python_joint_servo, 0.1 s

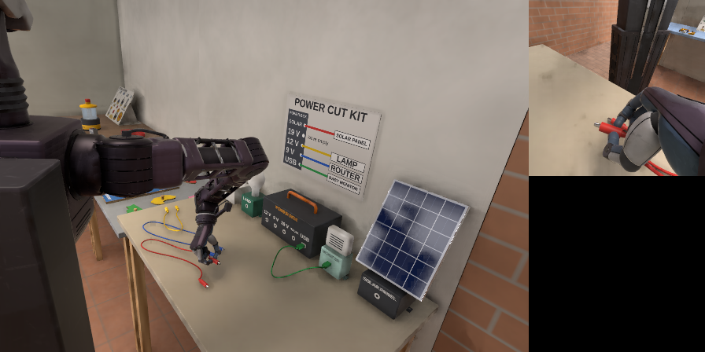R joints 81 54 -128 90 -67 79 82, 287 -319 55, -32 -43 -85, -71 70 -9, 2, tips 15 27 90, 15 46 92, 5 38 53, -9 36 47, -18 35 43. Torso joints 784. Base. Camera -455 -296 639, 91 -19 -37, -18 -98 8
arm.servo_j([1.414, 0.947, -2.237, 1.572, -1.164, 1.379, 1.433])
arm.gripper.move(0.002)
arm.move_thumb(0.015, 0.027, 0.090)
arm.move_index(0.015, 0.046, 0.092)
arm.move_middle(0.005, 0.038, 0.053)
arm.move_ring(-0.009, 0.036, 0.047)
arm.move_little(-0.018, 0.035, 0.043)
torso.move(0.784)
base.move(0.000, 0.000, 0.000)

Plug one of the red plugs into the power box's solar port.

arm.servo_j([1.413, 0.942, -2.236, 1.567, -1.160, 1.383, 1.434])
arm.gripper.move(0.000)
arm.move_thumb(0.015, 0.034, 0.087)
arm.move_index(0.017, 0.040, 0.088)
base.move(0.006, 0.002, 0.004)
